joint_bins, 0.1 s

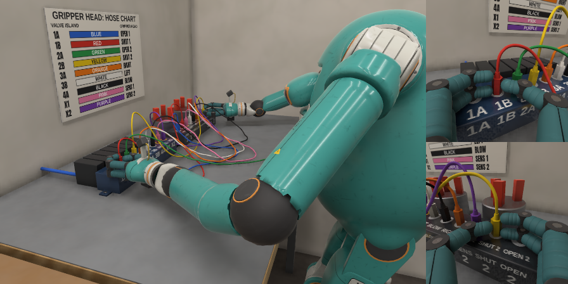R joints 26 67 -41 84 57 21 98, 595 -376 67, 93 38 -4, 38 -92 7, 10, tips 0 -15 129, 12 12 130, -12 12 130. L joints 31 54 -47 99 120 24 26, 591 207 69, 93 -37 -2, -37 -93 -2, 10, tips 0 14 130, 12 -13 131, -12 -13 131. Torso joints 486. Base. Camera 68 878 391, 34 -88 -32, -93 -36 -1

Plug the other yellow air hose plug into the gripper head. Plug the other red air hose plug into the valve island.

122 133 132 135 131 125 127 34 128 127 128 128 129 128 128 128 128 124 132 131 132 124 124 133 35 128 130 128 128 126 128 128 127 128 128 128 128 128
